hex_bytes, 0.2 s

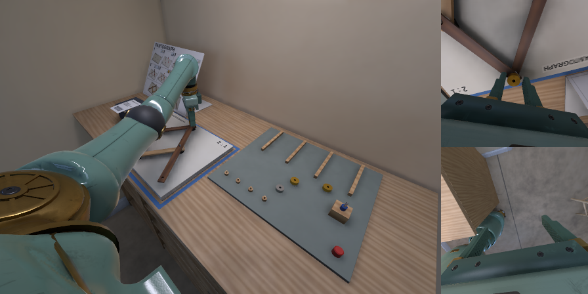R 535 210 -202, 0 100 0, 73 0 -69, 110. L -120 395 656, 0 100 0, -30 0 95, 34. Base. Camera 1308, 0 63 77, 100 0 0

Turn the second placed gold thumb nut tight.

8008008008008008000007FE8088047FB8027F5D2B800800800
